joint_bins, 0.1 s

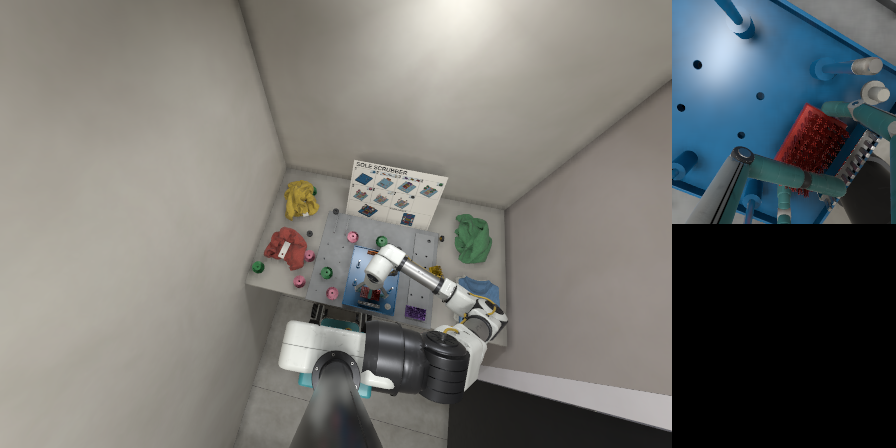R joints 27 42 -66 115 -139 90 71, 277 -113 823, -2 -4 -100, -99 11 2, 94, tips 0 54 154, 49 23 200, -45 26 201. Torso joints 533. Base. Camera 31 1 2034, 40 7 -91, 16 -99 0

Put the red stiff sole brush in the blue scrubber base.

128 128 128 128 128 128 128 161 128 128 128 132 131 128 124 130 127 128 128 128 128
